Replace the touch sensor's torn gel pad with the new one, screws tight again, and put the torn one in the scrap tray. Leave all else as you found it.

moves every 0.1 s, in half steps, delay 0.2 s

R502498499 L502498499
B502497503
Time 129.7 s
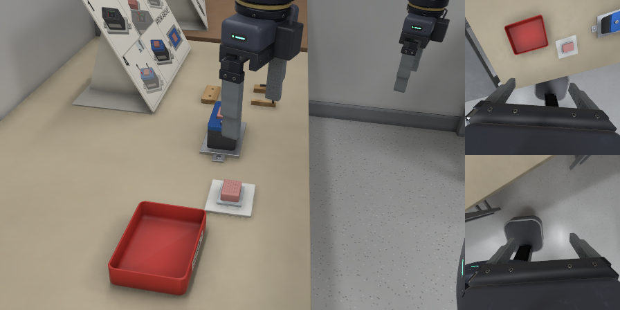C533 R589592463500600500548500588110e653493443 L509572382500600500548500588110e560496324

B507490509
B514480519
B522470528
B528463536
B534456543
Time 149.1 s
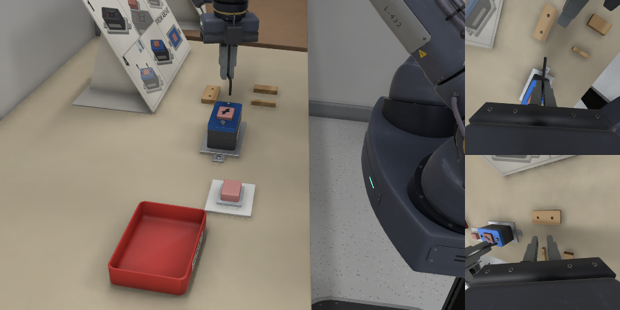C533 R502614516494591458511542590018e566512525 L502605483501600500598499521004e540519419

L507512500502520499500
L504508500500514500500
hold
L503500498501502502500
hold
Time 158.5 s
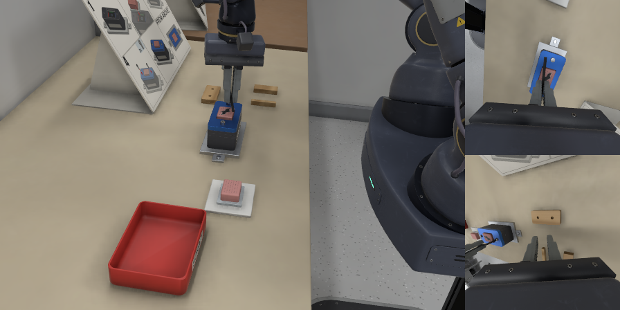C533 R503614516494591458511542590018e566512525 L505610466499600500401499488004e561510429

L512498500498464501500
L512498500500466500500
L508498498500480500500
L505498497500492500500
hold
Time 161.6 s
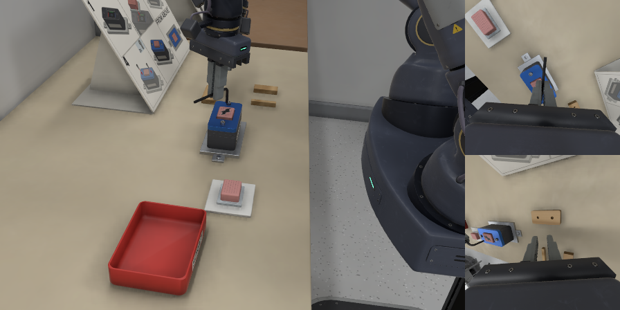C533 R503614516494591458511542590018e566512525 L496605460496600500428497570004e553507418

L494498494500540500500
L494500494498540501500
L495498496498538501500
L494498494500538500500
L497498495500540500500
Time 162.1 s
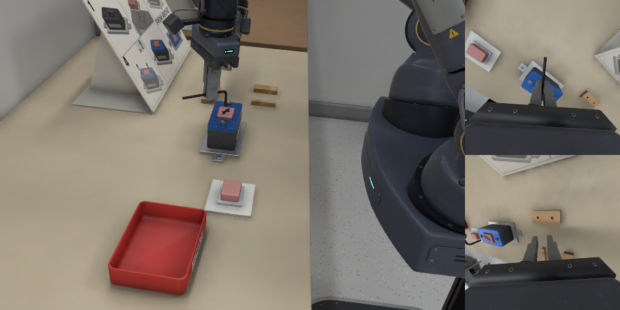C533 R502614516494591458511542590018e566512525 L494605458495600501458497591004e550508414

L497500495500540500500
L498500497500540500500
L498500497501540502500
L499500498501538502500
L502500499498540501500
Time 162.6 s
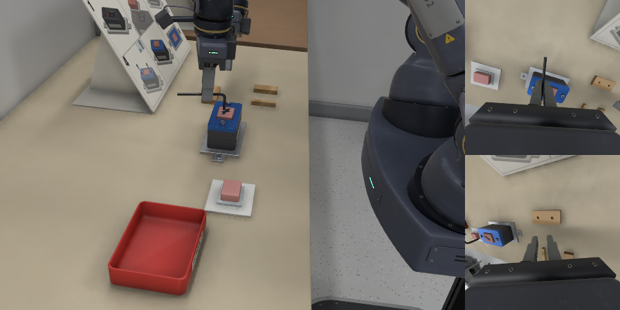C533 R502614516494591458511542590018e566512525 L492605458496600502493497600004e546508410

L502500499498540501500
L502500499500538500500
L504500500500538500500
L504502500500538500500
L506502503500540500500
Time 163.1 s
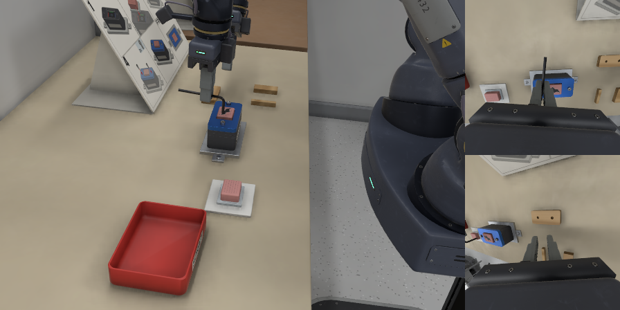C533 R503614516494591458511542590018e566512525 L492605458497600503529498596004e543509407

L505502501500540500500
L508500502500538500500
L509500504500538500500
L510502506500538500500
L510502506500540500500
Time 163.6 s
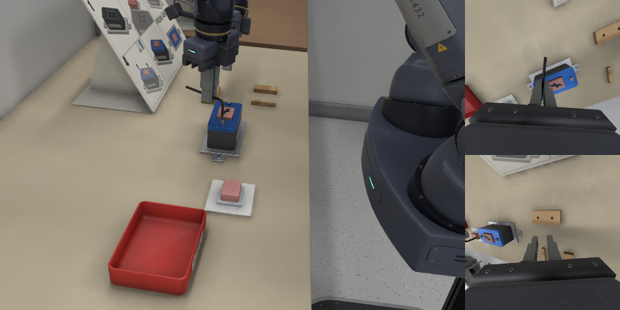C533 R502614516494591458511542590018e566512525 L494606459498600504562498579004e541510405

L512502505500540500500
L512502505500540500500
L512504505500540500500
L511504503500536500500
L507502500500522500500
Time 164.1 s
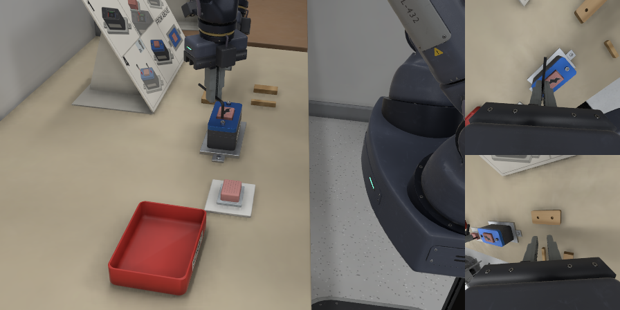C533 R503614516494591458511542590018e566512525 L496607461500600504586498551004e539511404

hold
L502498499
hold
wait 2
L503500498500502500500
L506504499500504500500
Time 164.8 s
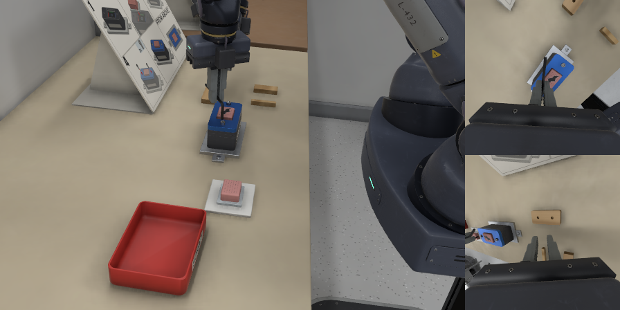C533 R502614516494591458511542590018e566512525 L497608462500600504592498539004e538512403

L506504499499506498500
L506504499
hold
L503502498500498500500
L501502497500494500500
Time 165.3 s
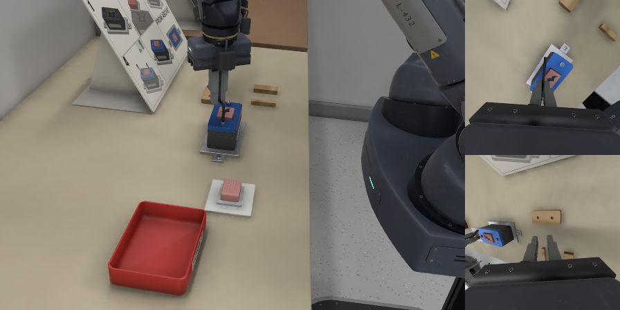C533 R502614516494591458511542590018e566512525 L498609462501600503593498536004e538513403

L498502497500490500500
L498504497502488499500
L498504497502488499500
L501502497500492500500
hold
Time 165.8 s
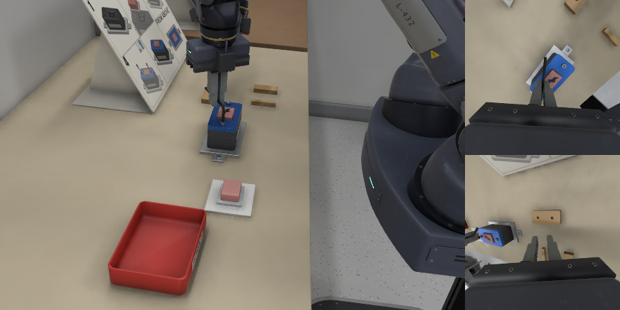C533 R502614516494591458511542590018e566512525 L497610462501600504590497542004e537513404

hold
L500498496500488500500
L497498495502478499500
L496498493500474500500
L496498493500476500500
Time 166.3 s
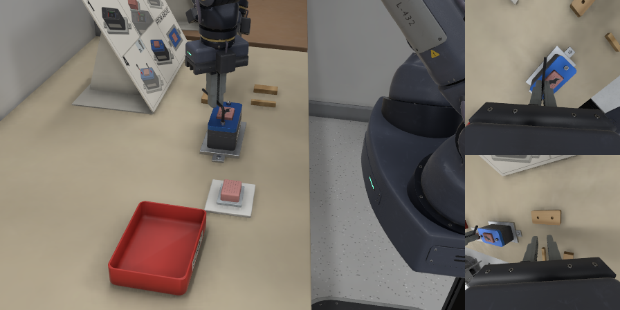C533 R502614516494591458511542590018e566512525 L497610461501600503587498550004e538513404

L499498494500484500500
hold
hold
L500498496500492500500
L499498494500484500500
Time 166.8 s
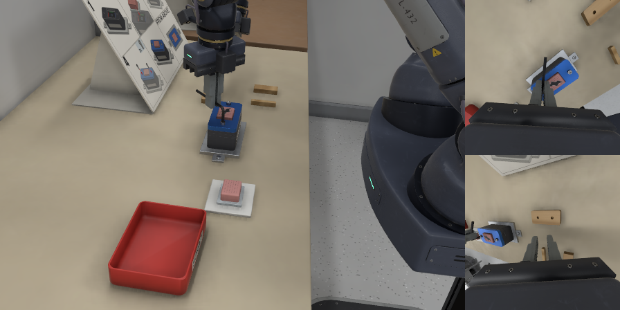C533 R502614516494591458511542590018e566512525 L496610461500600504579497561004e538512405

L499498494500480500500
L499498494500482500500
hold
L502498496499496498500
hold
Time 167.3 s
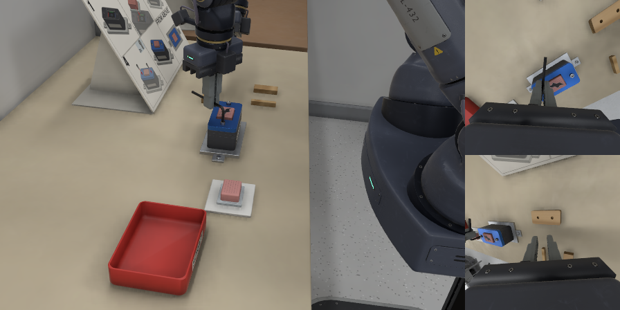C533 R502614516494591458511542590018e566512525 L495610460500600504570497571004e539512405

hold
L502498496500492500500
L499500494500484500500
L499500494500480500500
L499500494500482500500
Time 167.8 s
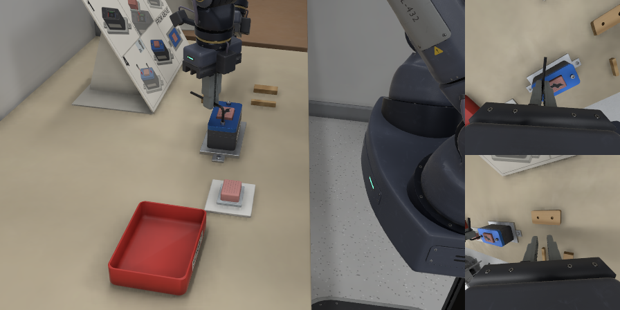C533 R502614516494591458511542590018e566512525 L494610460499600504567497574004e539512405

L500498496500490500500
hold
L502498496500498500500
hold
hold
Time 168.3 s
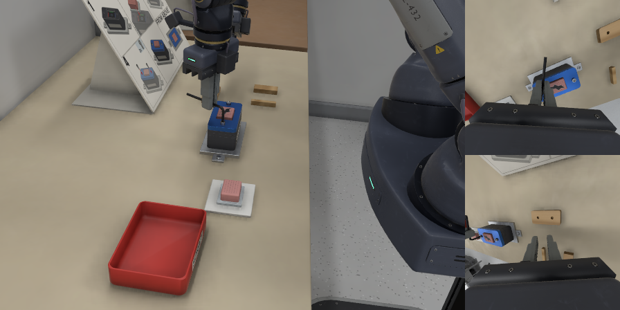C533 R502614516494591458511542590018e566512525 L494610459499600504559497580004e540511406

L499498494500484500500
L497498490500470500500
L496498489500462500500
L496498486500462500500
L496498486500462500500
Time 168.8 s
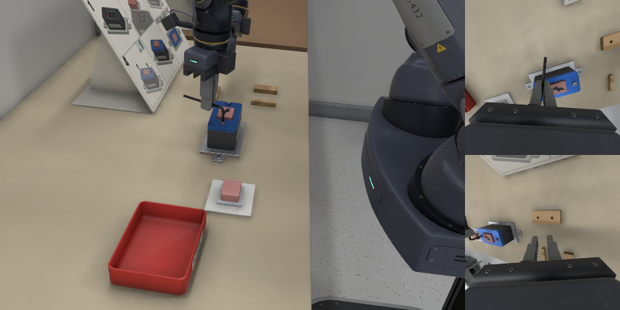C533 R503614516494591458511542590018e566512525 L493610458498600504547497588004e540511406

L497498488500462500500
L498498485500462500500
L500498484500462500500
L501498486498462501500
L501498486498462501500
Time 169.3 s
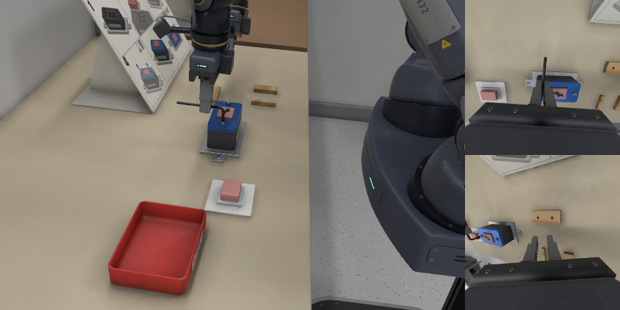C533 R503614516494591458511542590018e566512525 L492610455498600504514497599004e542510407

L504498486500462500500
L504498486500462500500
L504498486500462500500
L505498485500462500500
L505498485500462500500
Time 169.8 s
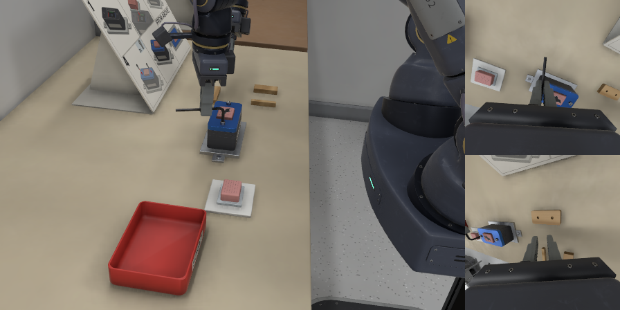C533 R502614516494591458511542590018e566512525 L492610452497600502478497598004e545508409

L507498484500462500500
L508498486500462500500
L508498486500462500500
L510498485497462499500
L510498485497462499500
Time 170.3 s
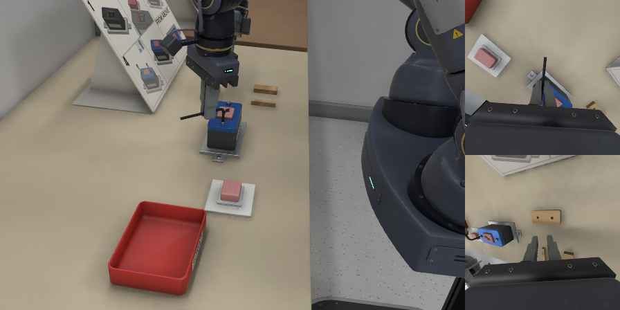C533 R502614516494591458511542590018e566512525 L494610449496600501445497584004e549506410

L509498488500462500500
L509498488500462500500
L510498489498464501500
L510498489498462501500
L510498489500462500500
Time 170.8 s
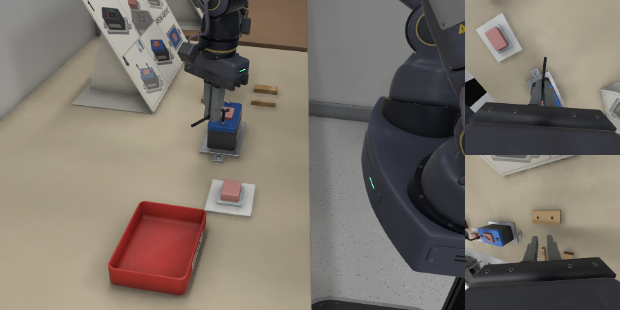C533 R503614516494591458511542590018e566512525 L496610446496600500420497560004e552505412

L511498491500462500500
L511496491497462499500
L513496490497462499500
L512498493498462501500
L514498492498462501500
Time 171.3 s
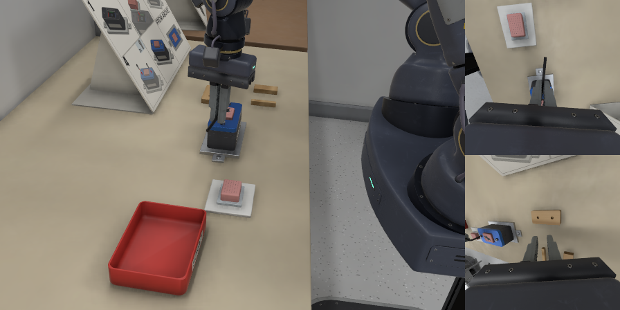C533 R502614516494591458511542590018e566512525 L499610445497600498404498528004e556504416

L513498495500462500500
L513500495500462500500
L514500496497462499500
L514500496497462499500
L517500497499462498500
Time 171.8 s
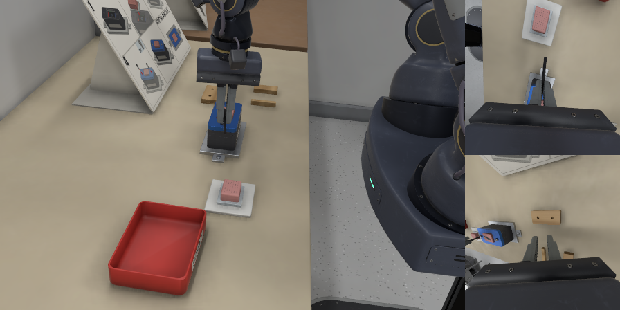C533 R503614516494591458511542590018e566512525 L502610445497600498400497493004e560504419

L517500497500462500500
L515500498497464499500
L515500498497466499500
L512500497499478498500
hold
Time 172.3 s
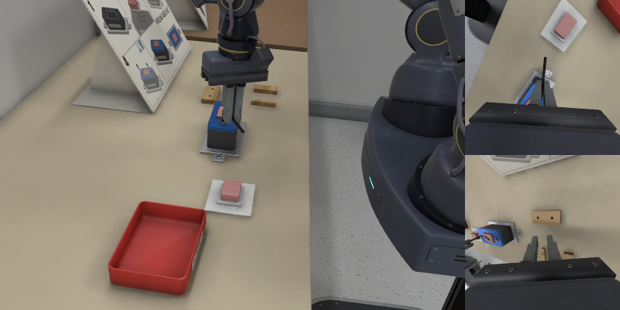C533 R502614516494591458511542590018e566512525 L505610446498600497409497460004e564504423

hold
L506496494
L506494494
L506488494
L505486492
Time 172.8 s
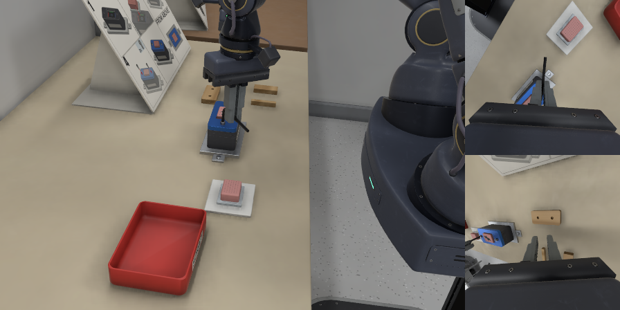C533 R502614516494591458511542590018e566512525 L505609446498600497412497453004e566505424

L499486491500512500500
L494486485500524500500
R501496495501506497500 L492484479500532500500
R501494490502512496500 L493482476500536500500
R500492484503518494500 L494484474500538500500
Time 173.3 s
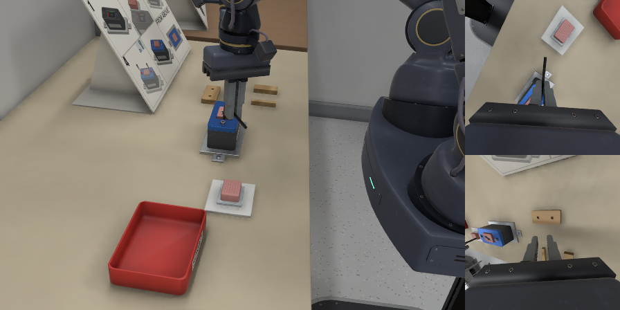C533 R503614516494591458512542590018e566512525 L505606443499600497407498463004e566503421

R501492478505524492500 L492486475501538502500
R502490476507530489500 L489490474501538502500
R503488473506534487500 L489492474502538503500
R501488474506534487500 L489496474505538504500
R501488474507534489500 L490498476505538504500
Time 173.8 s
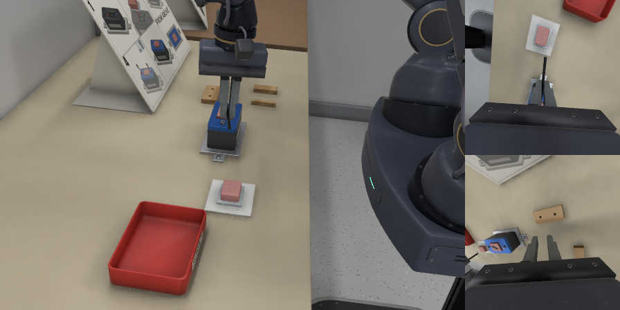C533 R502613512493593463534537587018e566509521 L502603437497600498400497497004e564500413

R502488471507534489500 L491500477506536506500
R502488471506536487500 L491502477506536506500
R502488471506536487500 L491504477508538505500
R503490473506534487500 L491504480509536507500
R504490475506536487500 L492506482509536507500
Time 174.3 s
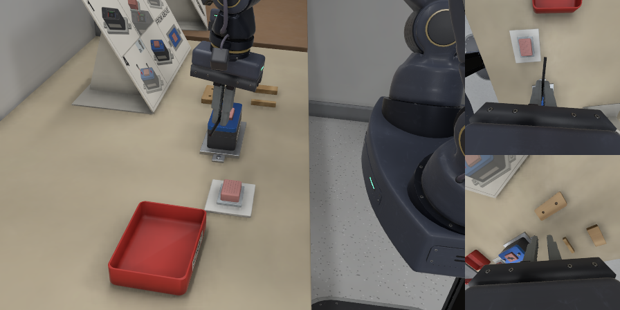C533 R502610505493595471564526572018e566504513 L499603431493600505405492531004e561497403

R503492473507536489500 L490506483509536507500
R501494474507536491500 L492506482509536507500
R503494473506536490500 L492506482509536507500
R504496475506536490500 L493508481509536507500
R503498473505536492500 L492508482509536507500
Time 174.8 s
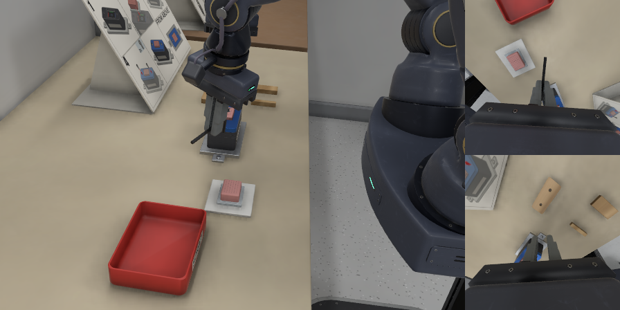C533 R502608498495598479586515548018e566501505 L496605427490598515422483560004e556497392

R503500473506536494500 L492508482509536507500
R503502473506536494500 L492506482509536507500
R503504473506538494500 L492506479509536507500
R503504473506538494500 L491506480509536507500
R504504475505536497500 L492506482509536507500
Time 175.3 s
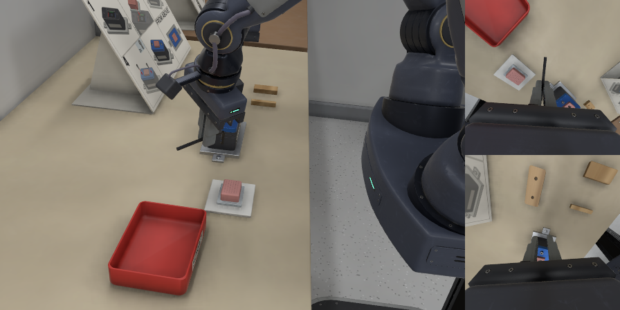C533 R503608491496599485598507517018e565499497 L493607422491596526447473581004e551498381

R504504475505536497500 L492506482509538507500
R504502475506538494500 L494506482509536507500
R503502473506538494500 L494508482509536507500
R504504472507538496500 L494508482507538508500
R504506472505538497500 L494508482507536508500
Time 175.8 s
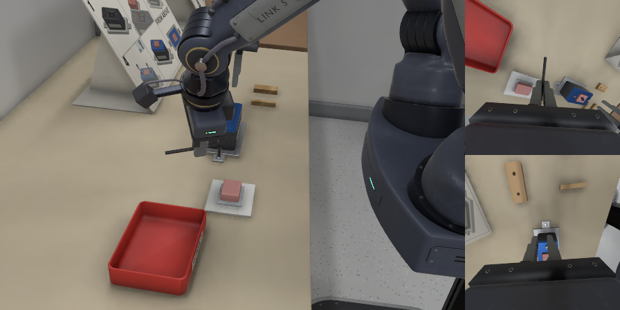C533 R503610484497600492598502483018e564499488 L491610417496593536478464591004e546502371

R504504475505536497500 L497506483508532505500
R503504477506536494500 L495506484506528503500
R503502477504532495500 L497504490504520502500
R502502480505528497500 L499500494502512503500
R504502486503520498500 L501498497501506502500
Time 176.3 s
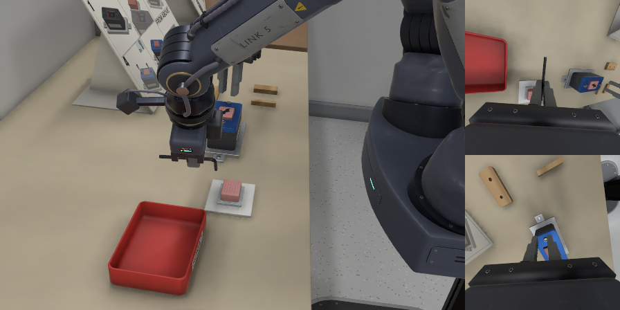C533 R503611477499600498587500451018e562499477 L489612412503591541507458591004e542507363

R504502491502512499500
R502500496500506500500
R503500501500502500500
hold
R503500501 L503498501
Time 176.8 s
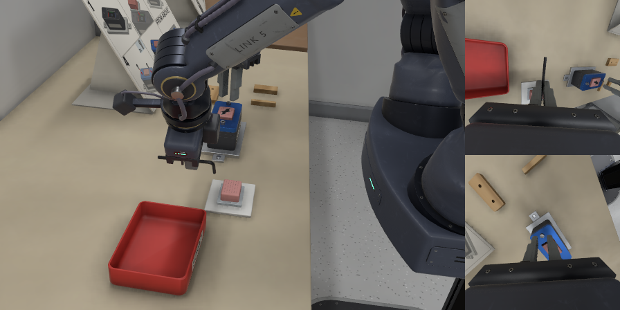C533 R504612474500600500580500440018e562500471 L489612412504591542511458590004e541508362

hold
hold
L504498502
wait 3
R503500501500508500500 L501498502
R503502501500518500500
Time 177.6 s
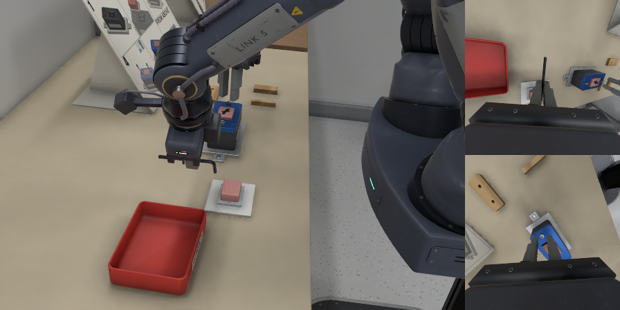C533 R504612474500600500580500439018e562500471 L489612412504591542511458590004e541508362

R502504499500526500500
R502506499500534500500
R501506502500538500500
R501508502500538500497
R501508502501538502500
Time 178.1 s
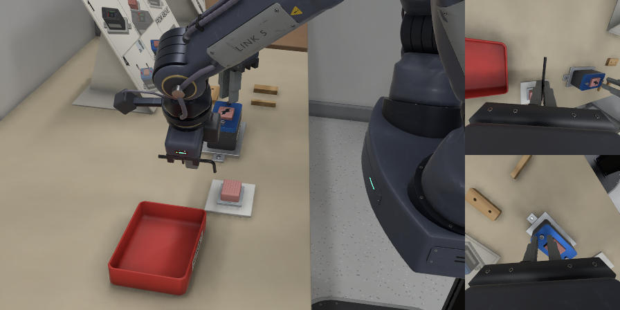C533 R504613474500600500565500424018e561501469 L489612412504591542511458590004e541508362

R503506501501536502500
R504506500500538500500
R503506501500536500500
R501504502500530500500
R501504502500522500500
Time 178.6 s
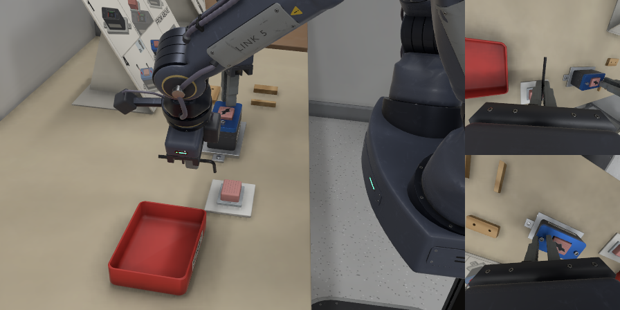C533 R504615475500600500534500406015e560502464 L489612412504591542511458590004e541508362

hold
R503502501
hold
R503498501500500500500
hold
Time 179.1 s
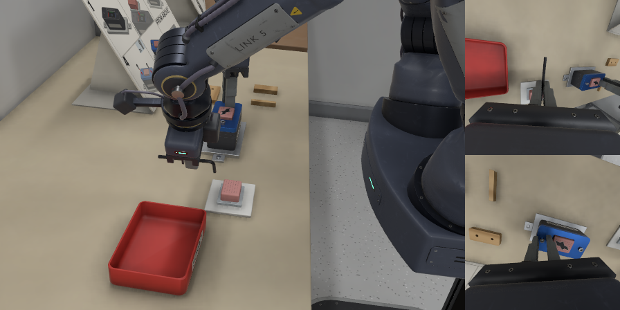C533 R504616475500600500522500402015e559503462 L489612412504591542511458590004e541508362

hold
R501500502500500500495
hold
R503500501501500502495
R503498501501500502497
hold
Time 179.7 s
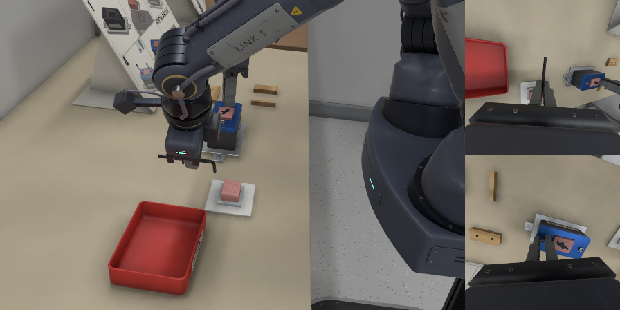C533 R504616475500600500522500402010e559504462 L489612412504591542511458590004e541508362

hold
hold
R502498499498500501497
R502498499498492501500
R503498501500456500500
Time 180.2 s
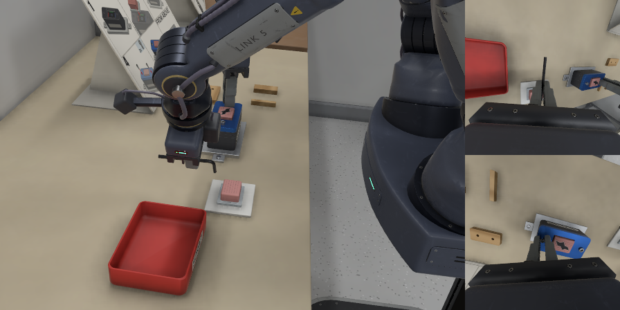C533 R504616475500600501522501402009e559503461 L489612412504591542511458590004e541508362

R503498501500418500500
R503498501499396498500
R503498501499394498500e495494554
R502498499500394500500
R502498499498394501500
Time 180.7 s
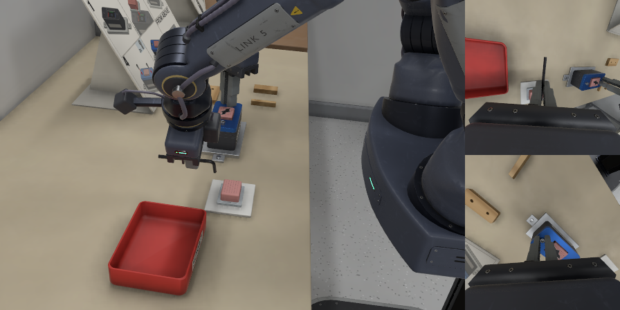C533 R504616475500600500574500432009e559502468 L489612412504591542511458590004e541508362

R502498499498394501500
R502498499500392500500
R502498499500394500500
R502498499499394498500
R502498499499392498500
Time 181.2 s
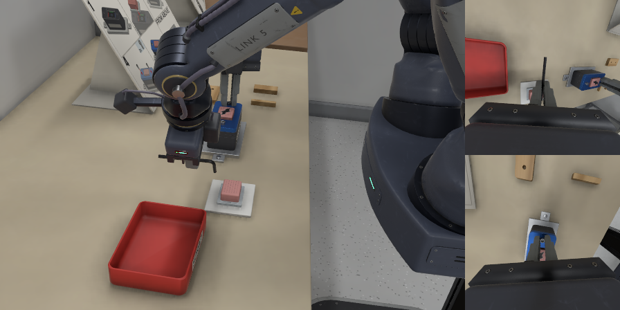C533 R504616475500600501597500523009e559501480 L489612412504591542511458590004e541508362

R502498499498394501500
R502498499498392501500
R502500499500394500500
R502498499500394500500
R502498499500394500500
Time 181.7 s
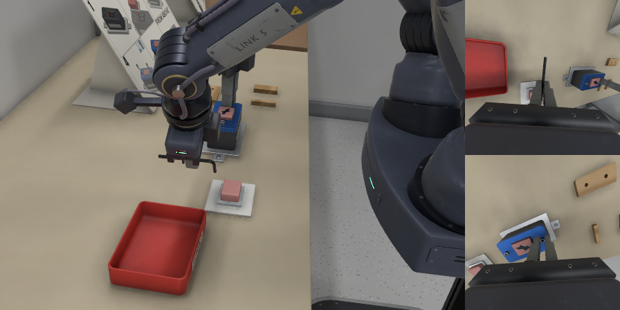C533 R504616475500600500534500594009e558502491 L489612412504591542511458590004e541508362

R502498499500392500500
R502498499500392500500
R503498501497394499500
R503498501499394498500
R503498501500394500500
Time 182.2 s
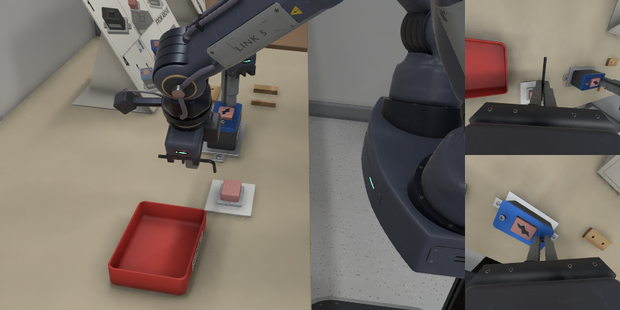C533 R504616475500600500441500581009e557505499 L489612412504591542511458590004e541508362

R503500501500394500500
R503500501500392500500
R503500501500392500500
R504500500500394500500
R504500500500392500500
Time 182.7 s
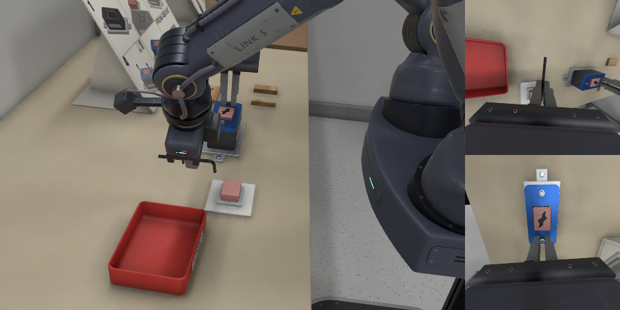C533 R504616475500600500400500496009e556508507 L489612412504591542511458590004e541508362

R504500500500392500500
R503500501499400498500
R503500501499436498500
hold
hold
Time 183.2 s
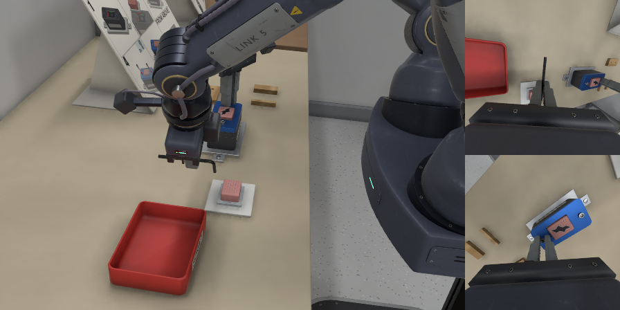C533 R504616475500600500443500418009e555512514 L489612412504591542511458590004e541508362

R503500501500500500500
hold
R503500501500494500500
R503500501500456500500
R503500501500414500500
R503500501500392500500
